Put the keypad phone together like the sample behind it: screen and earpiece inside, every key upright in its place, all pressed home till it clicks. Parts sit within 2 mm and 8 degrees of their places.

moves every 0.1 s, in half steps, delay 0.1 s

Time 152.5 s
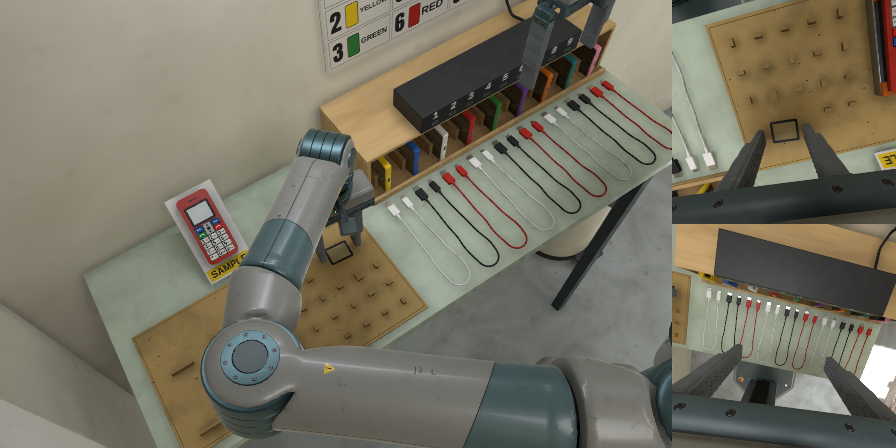C558 R576660422500600500580500560128e654607453 L486723377500600500411500455059e470643295

hold
L502502499
L502508499
L500512500
L500512500
L500508500
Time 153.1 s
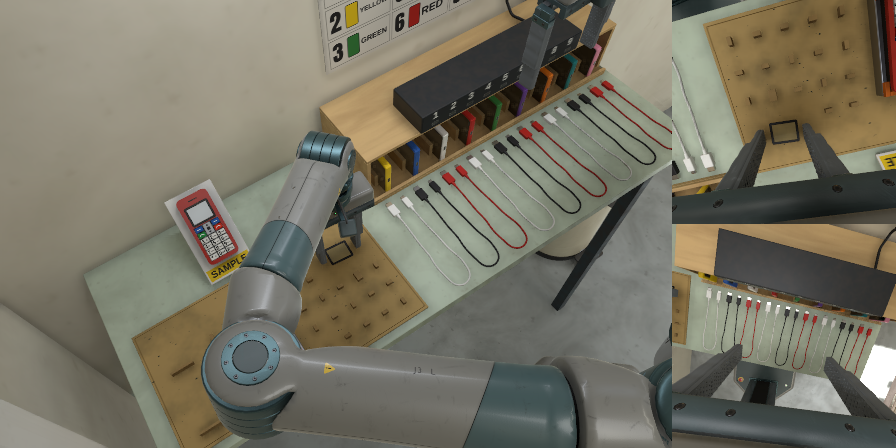C558 R576660422500600500580500560128e654607453 L486725377500600500411500455059e470644295

L502504499
hold
hold
hold
L502498499501500502481
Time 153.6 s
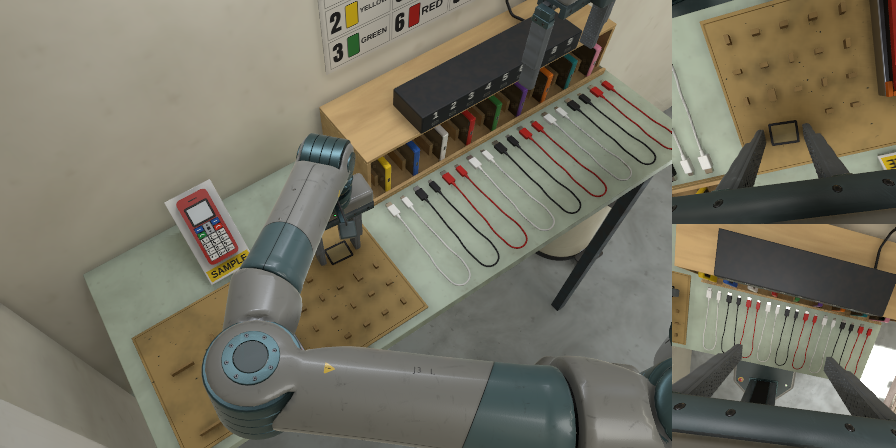C558 R576660422500600500580500560128e654607453 L486725377500600500411500455059e470645295

hold
hold
hold
L502492499
